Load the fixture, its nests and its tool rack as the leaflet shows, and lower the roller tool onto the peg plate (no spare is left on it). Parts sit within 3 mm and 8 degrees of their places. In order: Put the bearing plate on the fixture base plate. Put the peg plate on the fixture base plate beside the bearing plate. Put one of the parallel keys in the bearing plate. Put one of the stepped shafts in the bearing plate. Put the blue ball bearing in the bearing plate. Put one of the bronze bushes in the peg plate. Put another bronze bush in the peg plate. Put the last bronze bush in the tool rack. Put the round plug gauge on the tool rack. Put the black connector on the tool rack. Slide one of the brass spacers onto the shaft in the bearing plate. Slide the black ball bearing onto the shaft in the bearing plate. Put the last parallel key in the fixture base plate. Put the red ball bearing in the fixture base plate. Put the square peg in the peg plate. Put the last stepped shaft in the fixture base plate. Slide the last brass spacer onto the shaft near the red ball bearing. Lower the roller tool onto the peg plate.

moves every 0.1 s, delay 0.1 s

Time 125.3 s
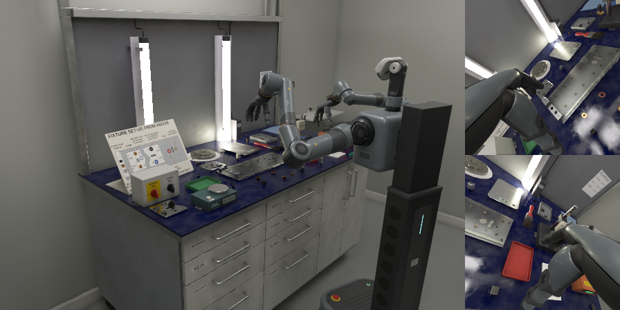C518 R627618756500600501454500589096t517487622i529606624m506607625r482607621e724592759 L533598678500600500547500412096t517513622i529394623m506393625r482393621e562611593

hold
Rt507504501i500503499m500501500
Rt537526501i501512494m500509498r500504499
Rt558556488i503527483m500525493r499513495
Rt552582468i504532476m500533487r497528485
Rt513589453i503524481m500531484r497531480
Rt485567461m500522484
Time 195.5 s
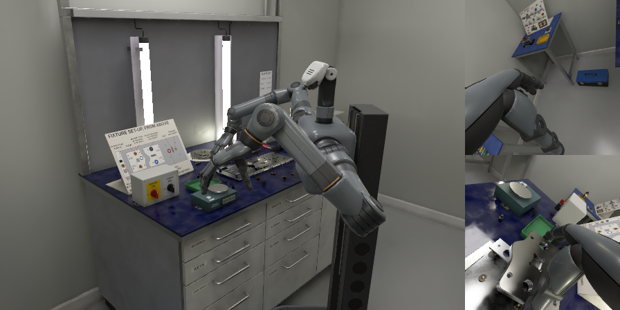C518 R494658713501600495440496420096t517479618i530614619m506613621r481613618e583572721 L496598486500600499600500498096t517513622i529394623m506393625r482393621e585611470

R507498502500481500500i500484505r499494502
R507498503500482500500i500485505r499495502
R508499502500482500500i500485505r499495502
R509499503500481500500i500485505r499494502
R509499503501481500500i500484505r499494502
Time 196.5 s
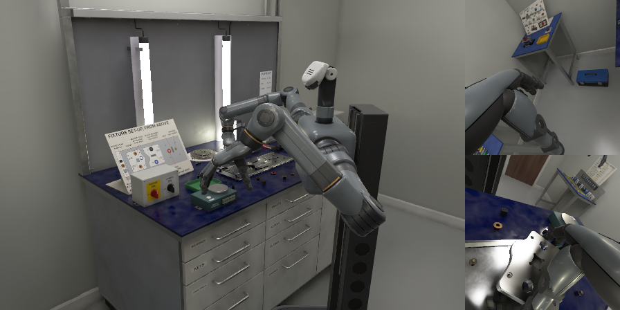C518 R503658716504600497506496400096t517479618i530614619m506613621r481613618e574579722 L496597486500600499600500498096t517513622i529394623m506393625r482393621e585611470

R510499505501482500500i500484505r499494502
R510500505500481500500i500484505r499494502
R510502506500481499500i500484505r499494502
R510504507501482500500i500485505r499494502
R511505506501482500500i500485505r499494502
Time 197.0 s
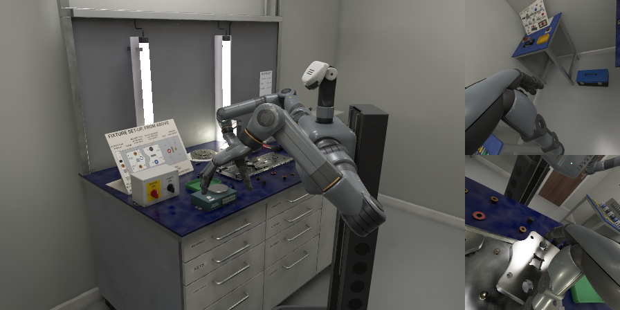C518 R508658719505600499540497408096t517479618i530614619m506613621r481613618e571581723 L496597485500600499600500498096t517513622i529394623m506393625r482393621e585611470

R510507506500482500500i500485505r499494502
R509509506500484500500i501484505r499494502
R508513505500488500500i501484505r499494502
R506517503501491500500i501484505r499495502
R503514501501495500500i501485505r499495502
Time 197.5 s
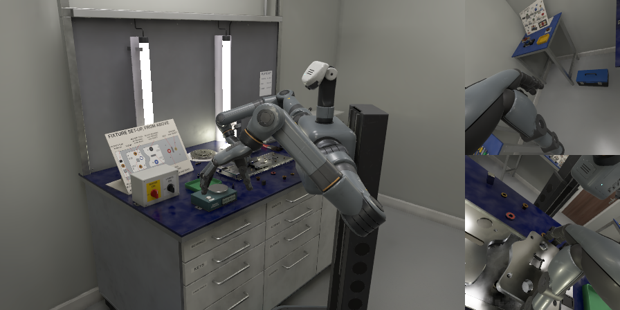C518 R513663722505600500566497425096t517479618i530614619m506613621r481613618e570583723 L496598485500600499600500498096t517513622i529394623m506393625r482393621e585611470

R501505500500498500500i501485505r499494502
Ri501484505r499494502
Ri501484505r499494502
Ri501484505r499494502
R500501500i501484505r499494502
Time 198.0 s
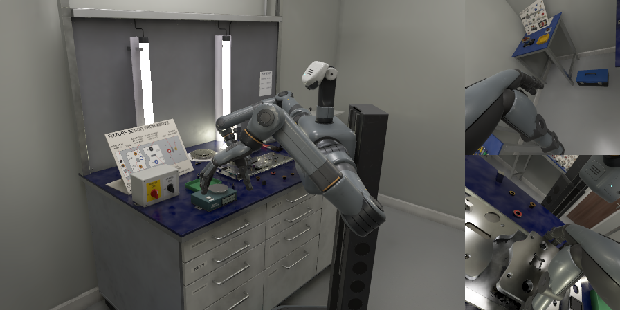C518 R514667723505600501569497428096t517479618i530614619m506613621r481613618e569584723 L496597485500600499600500498096t517513622i529394623m506393625r482393621e585611470

R501505499499500501500i501485505r499494502
R501506499i501485505r499494502
R501504500t499523506i501484505r499494502
R500503500i501484505r499494502
R500503499i501484505r499494502
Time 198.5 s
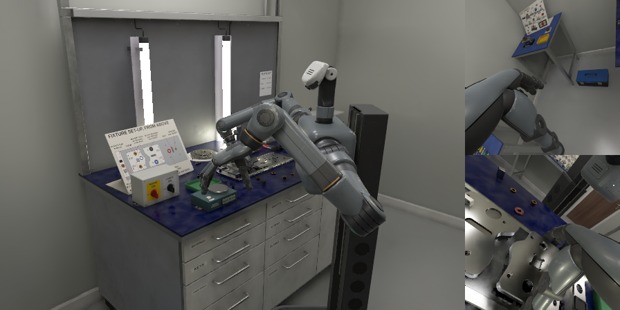C518 R514670723505600500570497428096t517479617i530614619m506613621r481613618e568585723 L496597486500600499600500498096t517513622i529394623m506393625r482393621e585611470

R500502499i501485505r499495502
R500501500t500524506i501485505r499495502
R500502500i501485505r499495502
R500502499i501485505r499494502
R500501499i501485505r499494502
